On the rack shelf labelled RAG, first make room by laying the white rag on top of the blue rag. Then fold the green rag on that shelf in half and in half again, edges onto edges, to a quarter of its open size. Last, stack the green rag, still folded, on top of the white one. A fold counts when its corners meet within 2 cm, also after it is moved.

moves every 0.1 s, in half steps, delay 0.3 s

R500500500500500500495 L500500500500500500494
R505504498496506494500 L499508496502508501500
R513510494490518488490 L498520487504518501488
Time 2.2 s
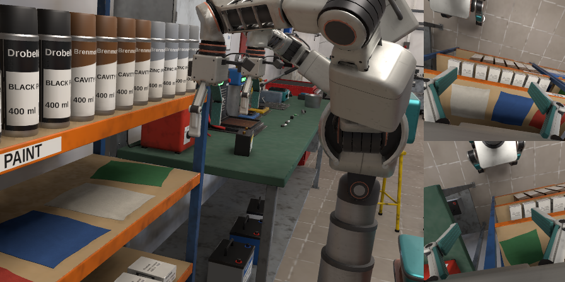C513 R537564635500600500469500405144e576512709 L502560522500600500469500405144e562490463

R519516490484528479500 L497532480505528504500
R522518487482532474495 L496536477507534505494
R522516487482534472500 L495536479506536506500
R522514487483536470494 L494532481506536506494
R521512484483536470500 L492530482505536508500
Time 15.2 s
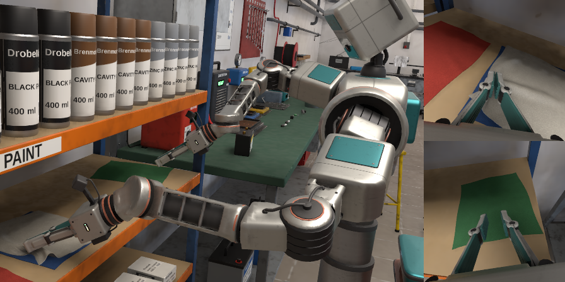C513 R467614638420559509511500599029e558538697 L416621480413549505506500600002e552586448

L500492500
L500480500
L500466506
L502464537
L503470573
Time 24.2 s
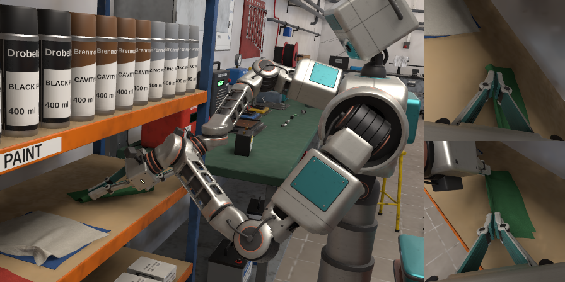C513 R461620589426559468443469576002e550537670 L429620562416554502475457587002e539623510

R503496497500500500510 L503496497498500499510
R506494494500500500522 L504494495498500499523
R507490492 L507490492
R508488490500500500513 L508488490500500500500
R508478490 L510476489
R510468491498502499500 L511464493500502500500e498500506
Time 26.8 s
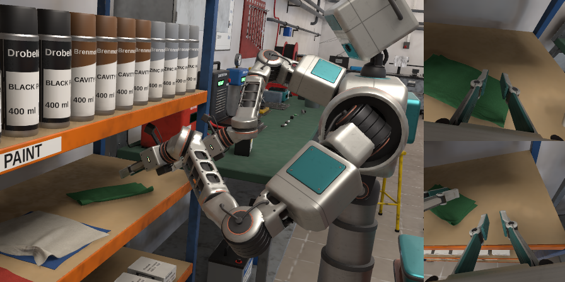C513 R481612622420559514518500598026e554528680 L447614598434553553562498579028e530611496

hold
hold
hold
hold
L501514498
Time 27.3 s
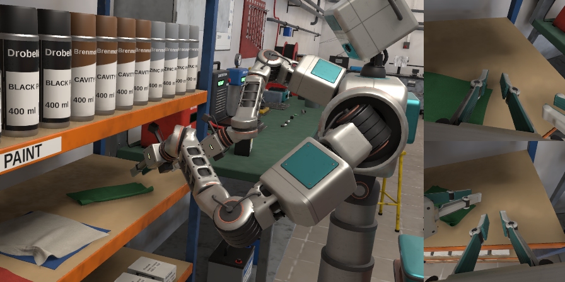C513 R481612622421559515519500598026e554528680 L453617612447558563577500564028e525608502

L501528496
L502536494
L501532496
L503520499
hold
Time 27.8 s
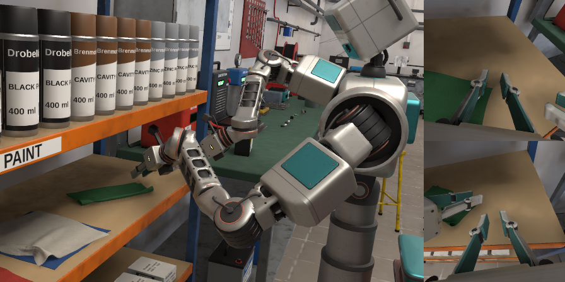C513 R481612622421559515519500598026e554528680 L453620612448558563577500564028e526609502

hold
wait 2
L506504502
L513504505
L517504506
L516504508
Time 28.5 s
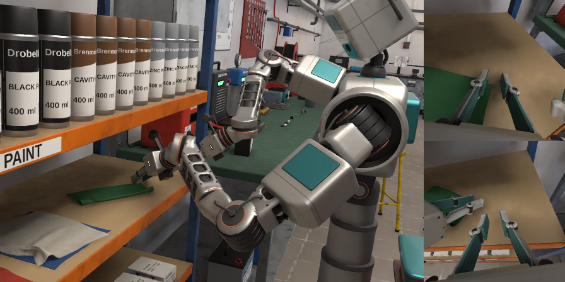C513 R481612622421559515519500598026e554528680 L453623612447557563577500564028e527610501

L514504507
L512504507
L511504506
hold
L503504503
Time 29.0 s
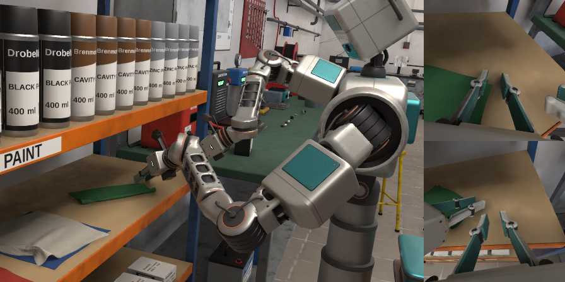C513 R481612622421559515519500598026e554528680 L456623613447557563577500564028e528611501

hold
hold
L499492502
L498484499501504498503
L494482494499516497500
L489486483498528499505
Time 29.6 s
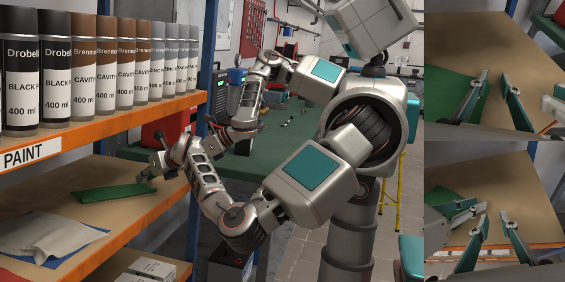C513 R481612622421559515519500598026e554528680 L457623614447557563577501564028e528611501

L485496477498538499500e481460463
L484500475499538497500
L488504481501528498500
L493506489500516500500
L499512496
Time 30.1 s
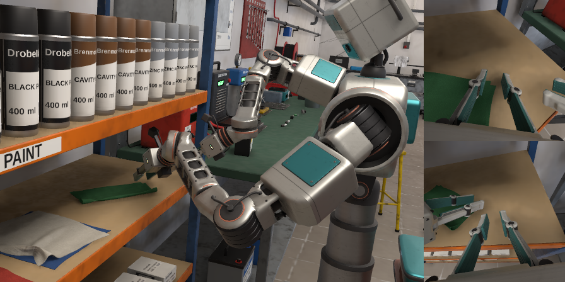C513 R481612622421559515519500598026e554528680 L455621611458559569586501552033e525606497

L500514500
L500512500
hold
hold
hold
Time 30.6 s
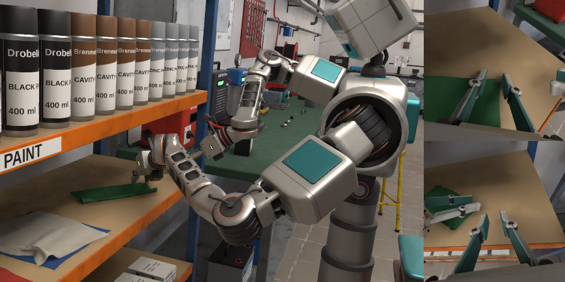C513 R481612622421559515519500598026e554528680 L454623609465559573590500543033e524604495

L500496500
L500490500
L499490497
L498494495
L498504495
L497512497
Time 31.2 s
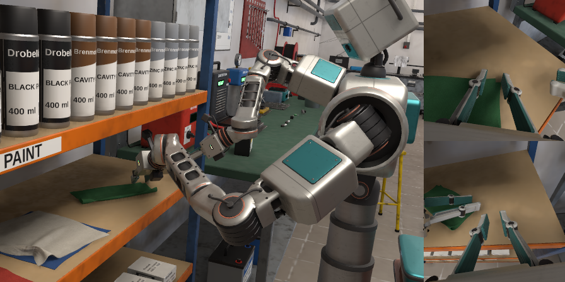C513 R481613622421559515519500598026e554528680 L454622609465559573590500543033e524604495

hold
L500508500
hold
hold
L502504501501500498495
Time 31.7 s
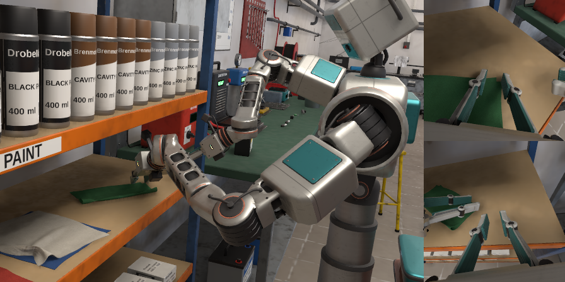C513 R481612622421559515519500598026e554528680 L454623609465559573590500543033e524604494

L504504501501500498490
L506504502501500498490
L506504502498500499500
L506506502
L506504502
L505504504500500500497
hold
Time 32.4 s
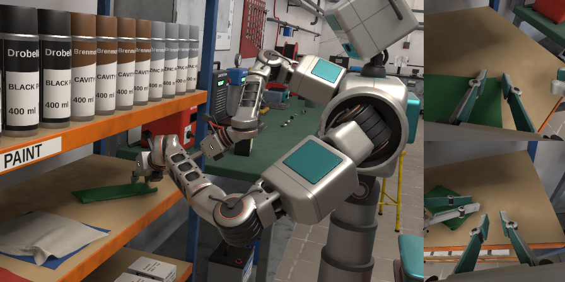C513 R481612622421559515519500598026e554528680 L454623609465558573590500543033e525604494

hold
L500504500
hold
hold
hold
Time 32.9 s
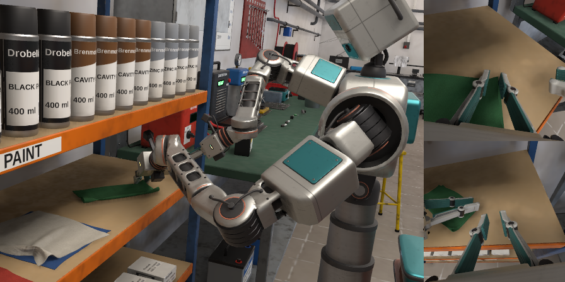C513 R481612622421559515519500598026e554528680 L455623609465558573590501543022e525604494

hold
L500492500
L495478496501498498508
L466468481504490501500
L431464460506478502508
L405476440507468505500
R496502499 L391488426505464504500e502498494
R476506496500508500500 L386498420505464504500e503502499
R455512490500514500500 L383502417503462503503
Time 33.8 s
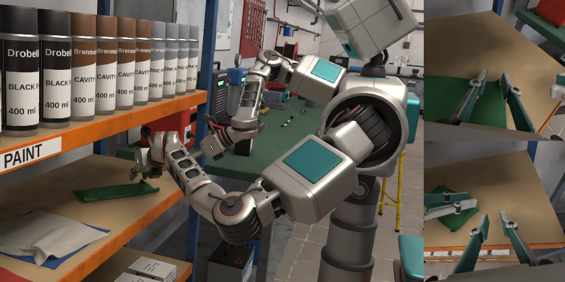C513 R481612622421559515519500598026e554528680 L451619607461557572588500547032e524602493

R437516486500520500500 L383506417503462503500
R429518485500522500500 L383506417503462503500
R428518487500524500500 L385504418503462503500
R428518487500524500500 L392502422502464505500
R429518485500522500500 L421504443503474503500
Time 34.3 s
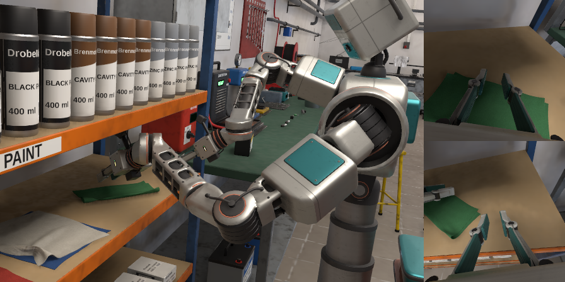C513 R475614621422559520525500597026e552531675 L428618592443554562574500568035e524602493

R433518484499522502500 L457504467501484503503
R453512489 L483500488499494502503
R475506493499508502500 L497498497499498502503
hold
hold
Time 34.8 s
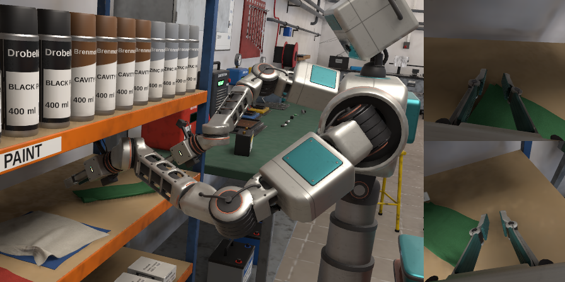C513 R461618618426559533540500592026e549541661 L410619578431552550558499581035e522600496

hold
hold
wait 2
R499502497495508490500e498520495 L494506500493502491500
R499506496489516479500e497534490 L492512499487504483500
R500512494487516476500 L491514501488506481500
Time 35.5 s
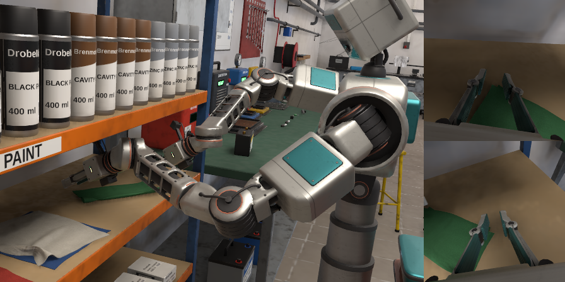C513 R457618617427559535544500590026e549544657 L409618578430551549558500582038e522600496

R501520496490512481500 L496520501490506486500
R503522497 L498520499495504492500
R501524498 L500520500
R500518500 L500516500
hold
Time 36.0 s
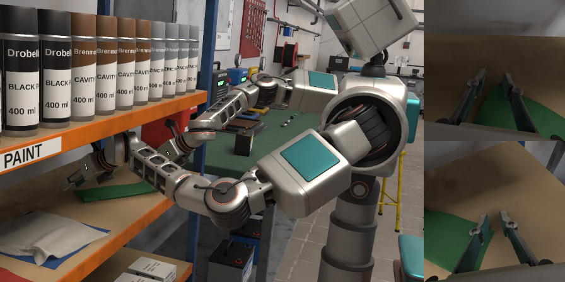C513 R457620617437568537550500586026e548548655 L408621578436560548560500580038e518596499

hold
hold
hold
R503504503
R509504505
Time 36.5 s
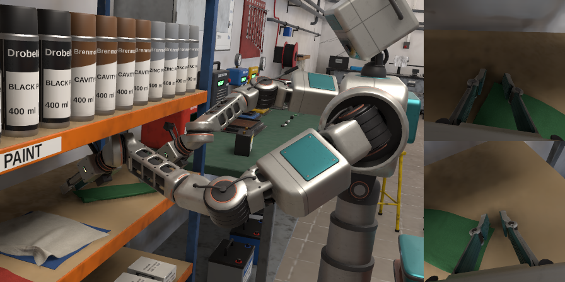C513 R457623616438569537551500586026e548550654 L408623578437561548560500580038e518596500

R512506509
R512506509
R512506509
R512506509
hold
R507506505
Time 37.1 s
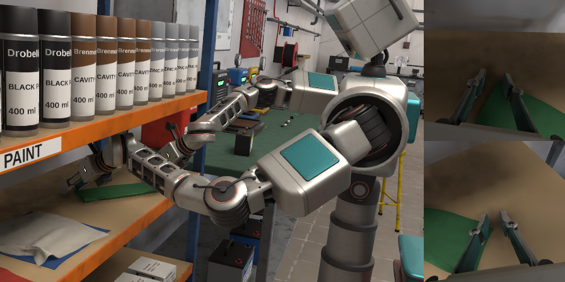C513 R459623617438569537551501586026e548550656 L408623578437561548560500580038e518596500

hold
hold
hold
R497504508
R493504512
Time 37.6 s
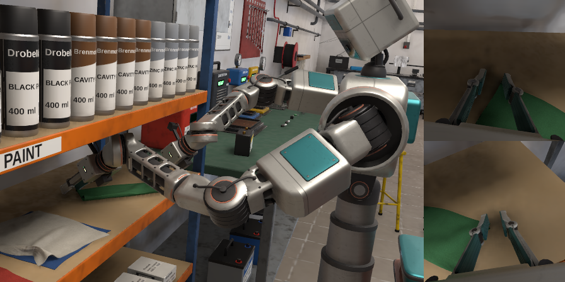C513 R460623618438569537551501586026e548549658 L408623578437561548560500580038e518596500

R489504519
R489506519
R490506516
hold
hold
hold
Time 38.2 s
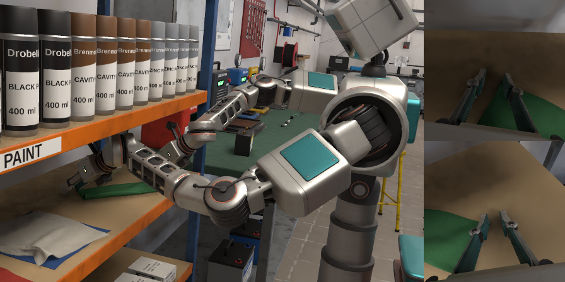C513 R459623620438569537551500586026e548549659 L408623578437561548560500580038e518596500

hold
R499488502 L498490499
R502474501 L504476501
R513464494501492503500 L527466508502506505500e509506480
R528464487502480505500 L557462519507514509500e523520460
R544472480503470510500e508450550 L587470525510520512500e538532443
R551478478504466512500e510444548 L602478531512524513495
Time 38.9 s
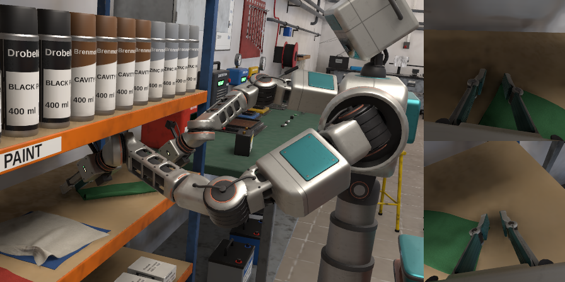C513 R458621621438570537551500586026e548548660 L408622577437562548560500580038e518596499

R556482476504462512500e513444547 L612488537511528510500
R558482474504462512500e515444542 L616492538510528508492
R560484475505460510500 L620498539507528505500
R555484477505462510500 L612502538505526504500
R541488481504472508500 L582502528503520503500
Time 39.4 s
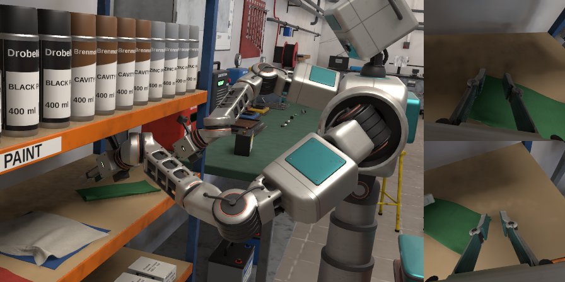C513 R466615618428564526534501594026e550538668 L423616582439554559570500572037e524601490

L548502515
R508498496
hold
hold
L500500500
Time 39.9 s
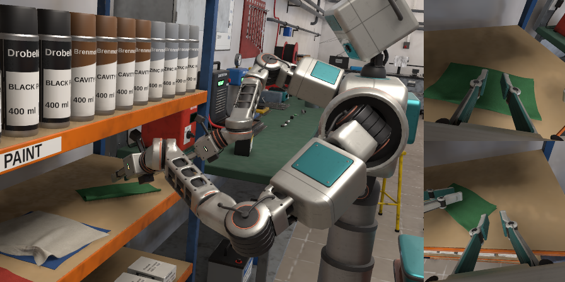C513 R476612613420559510512500599026e552532676 L443616589447550569580501561030e530604482

L498510499
L497530497
L499542497
L499542497
L500532500
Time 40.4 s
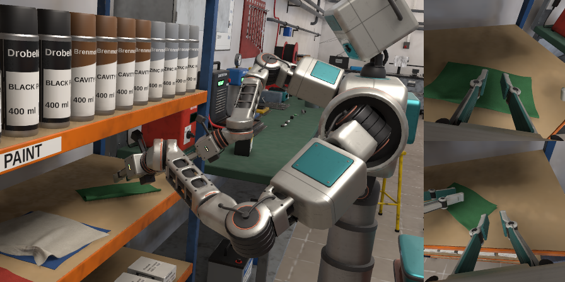C513 R476612613420559510512500599026e552531676 L443616589448550569580500560030e531604481

hold
hold
L500506500
hold
hold
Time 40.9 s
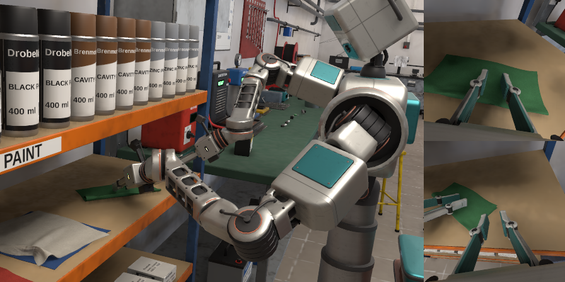C513 R476612613420559510512500599026e552531676 L443623589448550570580500560030e532606481

L499506502498500499490
L499506502498500499490
L499506504499502497490
L497508503499500497490
L497508501500500500490
L499506502500500500490
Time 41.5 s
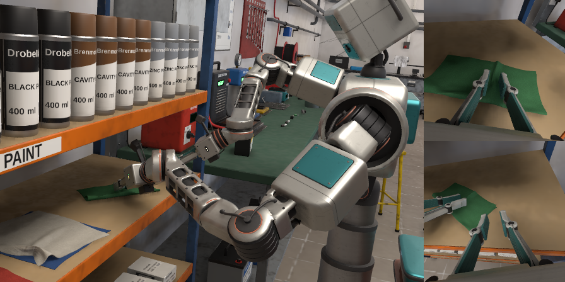C513 R476612613420559510512500599026e552531676 L443623589448550570580500560020e532606481

L500506500498500499491
L500506500498500499495
L500506500498500499495
hold
hold
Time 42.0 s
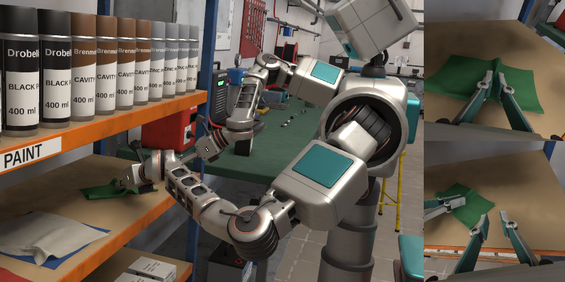C513 R476612613420559510512500599026e552531676 L443623589448550570580500560006e532606482

hold
L500490500500500500500
L500472500503500503500e503500499
L502448501512496509500
L504428501522490516500e521512489
L504420506528482523500e529524491
L505422508529476525500e538546507
L506424513530472528500e549570535
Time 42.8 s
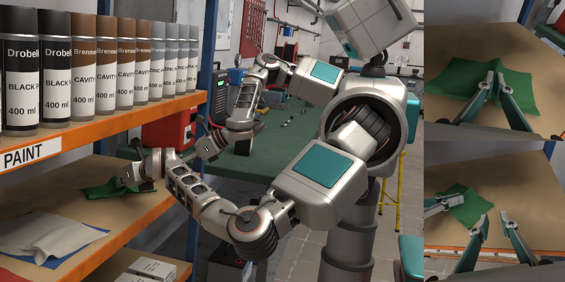C513 R476612613420559510512500599026e552531676 L443620589447548570580500560005e532606482

L508426513530470530500e561590560
L507430511528468529500e569600585
L504436508526466529500e574600606
L499450502521462525500e579594622
L494464494517460517500e576582630
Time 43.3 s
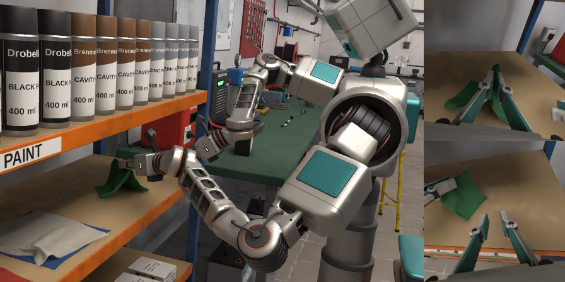C513 R476612613420559510512500599026e552531676 L444603591429521567569500573005e542619488

L487486478515464501500e561560614
L479508465514468486500e539536585
L473526452513478471500e513514547
L469538446512486462500
L468546442512496455500
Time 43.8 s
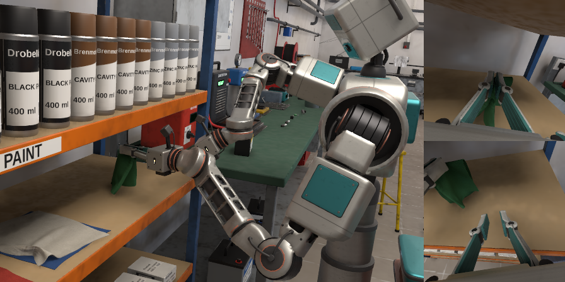C513 R476612613420559510512500599026e552531676 L444595591414505551551498586005e553632506

L468552442511502453500
L468556442511508453500
L469556444511510453500e456462446
L469556446511512453500e456458446
L472556449513514454500e455456449
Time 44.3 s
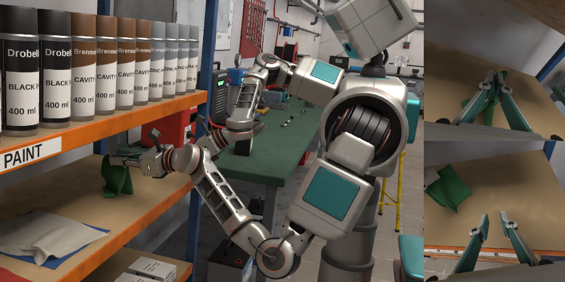C513 R476612613420559510512500599026e552531676 L438602581413522544540479589003e552632509

L472558449515516454500e457456448
L472558447516516457500e462458452
L473546445512512468500
L476532449505508481500
L483518464
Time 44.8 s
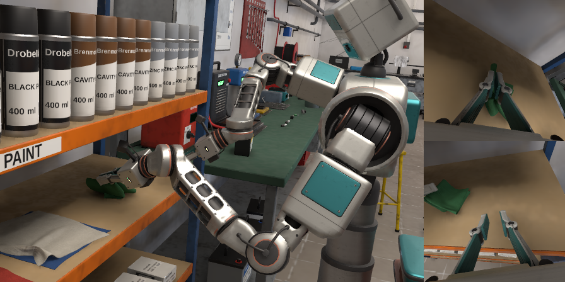C513 R476613613420559510512500599026e552531676 L431615569430545555537457582002e542623496

L490508479
hold
hold
hold
hold
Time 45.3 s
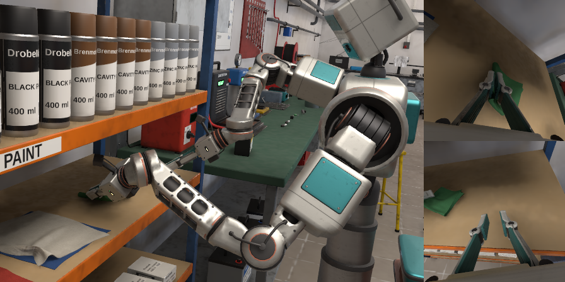C513 R476612613420559510512500599026e552531676 L427620561438551560535450579002e540619492

L501478498498494512500
L500456494493488525500
L502442488489482536500e533528508
L501438485487480542500e538534514
L502440484488482545500e540536519
L500442483488482545500
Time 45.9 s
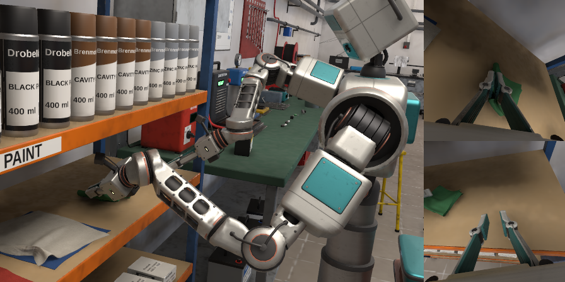C513 R476613613420559510512500599026e552531676 L427618561434548558536453581002e541620491

L496442475488482545500
L495444468488482545500
L490446458488482545500
L487448448489480543500
L480454433491478537500e525512496
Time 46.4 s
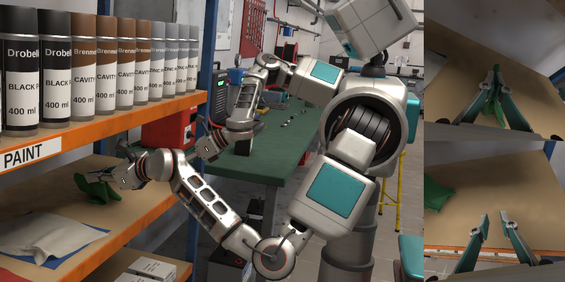C513 R476612613420559510512500599026e552531676 L427606557416531544536471589002e548626494

L472462418491476531500e517504489
L465476398492474523500e509500486
L458488382493474512500e502496490
L457502378497476501500
L460512381503482491500
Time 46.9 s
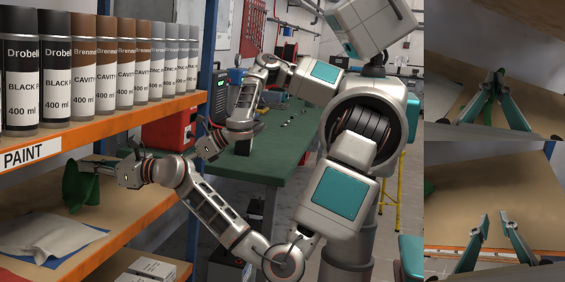C513 R476612613420559510512500599026e552531676 L424596546405509530529488595002e554629494

L469528393512490479500
L475538404518496468500e484460433
L481548417521502461500e482452426
L482550426521506459500e479442424
L484552433522510457500e477434422
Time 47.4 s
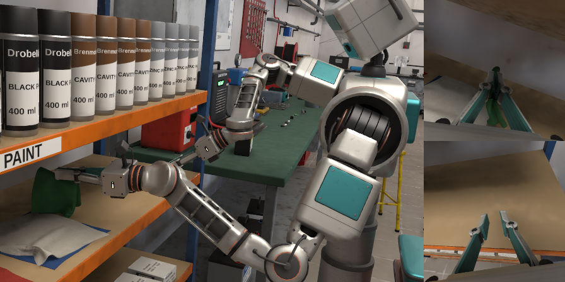C513 R476612613420559510512500599026e552531676 L416596523402509517516488598002e553626488

L485552437522512457500
L488552440522512457500
L487552442523514460500
L487552442524514462500
L488550440526514465500e466450481
